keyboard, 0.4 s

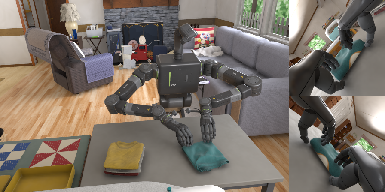R 188 717 933, 27 82 -51, 64 -54 -55, 39, tips 15 20 125, 21 74 126, 4 74 125, -13 75 122, -28 77 109. L 296 718 961, 3 82 -57, 27 54 80, 39, tips 15 -20 124, 21 -74 125, 4 -74 125, -12 -75 122, -27 -77 109. Base. Camera 1547, -2 42 91, 100 4 0

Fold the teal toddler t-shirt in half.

R> a1 s4 x10 thumb 0 5 0 index 0 -6 0 middle 0 -5 0 ring 0 -6 0 little 0 -6 0 L> s2 x8 thumb 0 -5 0 index 0 5 0 middle 0 4 0 ring 0 6 0 little 0 4 0
